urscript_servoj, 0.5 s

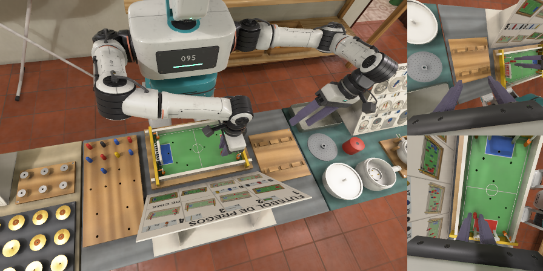R joints 110 -2 -101 83 -68 81 -8, 404 84 46, 0 1 -100, -100 0 0, 20. L joints 99 78 -74 100 115 -105 30, 391 363 139, 0 -34 -94, 0 -94 34, 76. Torso joints 254. Base. Camera 672 -116 747, -43 18 -89, 23 97 8
servoj([1.9199, -0.0390, -1.7588, 1.4434, -1.1941, 1.4206, -0.1477]) # right
rq_move(215) # right
servoj([1.7284, 1.3617, -1.2893, 1.7409, 2.0095, -1.8342, 0.5212]) # left
rq_move(103) # left
set_torso([0.254])
set_base([0.000, 0.000, 0.0000])

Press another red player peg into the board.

servoj([1.9911, 0.2069, -1.7170, 1.6831, -1.1664, 1.4706, -0.1426]) # right
rq_move(207) # right
